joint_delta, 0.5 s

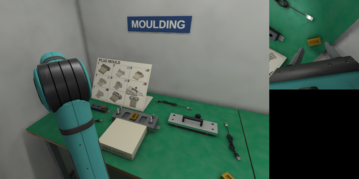R joints -37 10 96 0 74 5, 617 413 882, 0 -1 -100, -53 85 -1, 72. Base. Camera -141 -118 1382, 87 8 -48, 8 -100 -3

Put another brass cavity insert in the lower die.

R501513543500444499500 B500500500
